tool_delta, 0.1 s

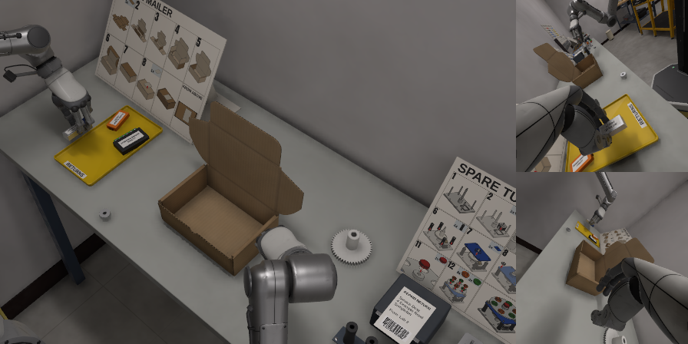R 35 1036 635, 10 96 25, -48 -17 86, 36, tips 14 25 134, 26 76 135, 7 77 135, -11 44 71. L -466 1113 1098, 2 100 -1, -81 2 59, 17, tips 15 -32 134, 25 -64 135, 7 -65 135, -11 -46 60. Base. Camera 1202, 0 76 65, 100 0 0

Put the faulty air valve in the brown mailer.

R500500500t500500500i500500500m500500500r500500500 L500458490500500501485t499484495i499508498m499508497r500500500 B500500500
